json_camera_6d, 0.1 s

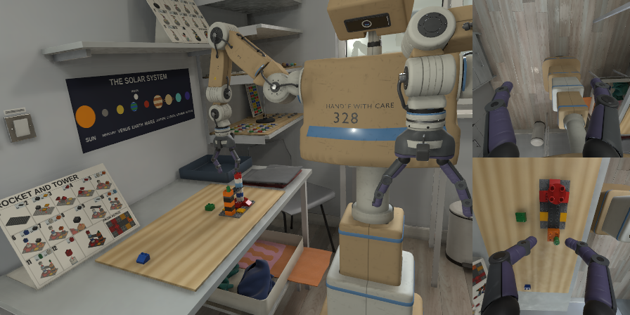R -37 52 1287, 10 96 28, 89 4 -46, 47, tips 0 -32 146, 0 31 146. L 346 88 602, 10 96 27, -88 -4 48, 126, tips 0 75 146, 0 -74 147. Base. Camera 591, -10 -96 -27
{"right": {"position": [-0.037, 0.052, 1.287], "rotation": [0.449, -0.294, 0.844, 0.888, 0.040, -0.459], "gripper": 0.047, "thumb": [0.000, -0.032, 0.146], "index": [0.000, 0.031, 0.146]}, "left": {"position": [0.346, 0.088, 0.602], "rotation": [-0.470, 0.287, -0.835, -0.877, -0.044, 0.478], "gripper": 0.126, "thumb": [0.000, 0.075, 0.146], "index": [0.000, -0.074, 0.147]}, "base": [0.000, 0.000, 0.000]}

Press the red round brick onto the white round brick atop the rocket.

{"right": {"position": [-0.073, 0.060, 1.232], "rotation": [0.450, -0.289, 0.845, 0.887, 0.038, -0.460], "gripper": 0.053, "thumb": [0.000, -0.035, 0.146], "index": [0.000, 0.035, 0.146]}, "left": {"position": [0.345, 0.088, 0.602], "rotation": [-0.470, 0.287, -0.835, -0.877, -0.044, 0.478], "gripper": 0.126, "thumb": [0.000, 0.075, 0.146], "index": [0.000, -0.074, 0.147]}, "base": [0.000, 0.000, 0.000]}
